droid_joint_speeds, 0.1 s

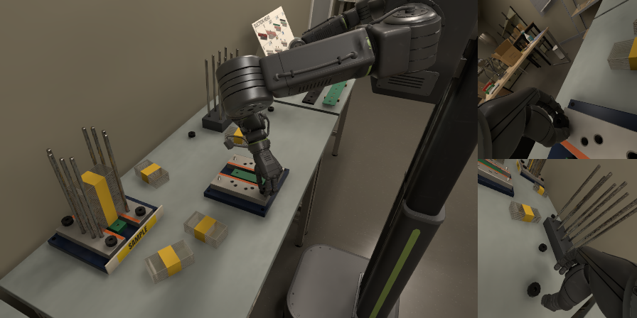R joints 53 66 -86 91 88 -25 -21, 497 -309 88, 0 0 -100, 78 63 0, 45, tips 13 11 105, 17 69 105, 3 69 105, -11 69 102, -23 71 91. L joints 78 35 -128 102 -88 78 33, 321 228 54, 0 -1 -100, 83 -55 0, 20, tips 14 -23 104, 20 -56 105, 5 -55 105, -8 -36 47, -18 -35 42. Torso joints 904. Base. Camera 103 882 691, 33 -72 -61, -91 -42 1

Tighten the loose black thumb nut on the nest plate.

[-0.04, -0.04, -0.01, -0.06, 0.01, 0.05, -0.03, 0.44, 0.000, 0.000, 0.000, 0.000, 0.000, 0.000, 0.000, 0.000, 0.000, 0.000, 0.000, 0.000, 0.000, 0.000, 0.000, 0.20, -0.34, -0.46, 0.04, -0.04, -0.29, -0.19, 0.93, 0.000, 0.000, 0.000, 0.000, 0.000, 0.000, 0.000, 0.000, 0.000, 0.000, 0.000, 0.000, 0.000, 0.000, 0.000, 0.027, 0.000, 0.000, 0.00]
